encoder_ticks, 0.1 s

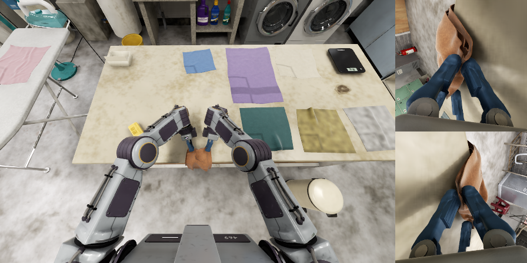R joints 90 -13 28 36 54 -92 -116, 374 -50 850, -69 24 -69, -71 0 71, 3. L joints 92 -10 32 44 36 -86 -96, 373 31 850, -68 -24 -69, 71 0 -70, 2. Torso joints 463. Base. Head 0 69. Camera 216 0 1481, 36 0 -93, 0 -100 0
3066,1895,2364,2460,2662,1005,731,3,3100,1932,2412,2551,2452,1068,957,2,463,0,0,2048,2049,2830

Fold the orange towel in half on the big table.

3065,1894,2360,2457,2656,999,736,5,3100,1931,2411,2550,2452,1067,957,0,463,0,0,2048,2050,2830
